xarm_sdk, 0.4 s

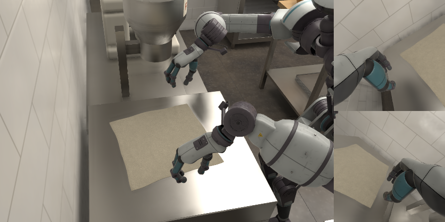R 655 -98 1133, 19 4 -98, 95 22 20, 42, tips 22 25 153, 30 88 155, 6 87 155. L 726 376 1139, 0 0 -100, -100 -8 0, 42, tips 22 -25 153, 30 -88 155, 6 -87 155. Camera 923 931 1917, -15 -73 -67, -98 19 1
right.set_servo_cartesian([655.5, -97.5, 1132.9, 168.7, 0.0, 103.2])
right.set_gripper_position(298)
right.move_thumb(21.5, 25.4, 153.5)
right.move_index(29.7, 87.6, 154.9)
right.move_middle(5.9, 87.4, 154.6)
left.set_servo_cartesian([725.8, 376.0, 1139.1, 179.9, -0.1, -85.6])
left.set_gripper_position(299)
left.move_thumb(21.8, -25.3, 153.4)
left.move_index(29.6, -87.7, 154.9)
left.move_middle(6.0, -87.3, 154.5)

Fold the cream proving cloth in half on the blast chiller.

right.set_servo_cartesian([692.9, -78.3, 1111.0, 168.4, -0.3, 103.1])
right.set_gripper_position(257)
right.move_thumb(21.5, 28.2, 153.4)
right.move_index(29.7, 85.2, 154.8)
right.move_middle(5.9, 85.5, 154.5)
left.set_servo_cartesian([731.3, 335.9, 1120.6, 179.8, 0.1, -83.8])
left.set_gripper_position(258)
left.move_thumb(21.8, -28.1, 153.4)
left.move_index(29.6, -85.2, 154.8)
left.move_middle(5.5, -86.0, 154.4)
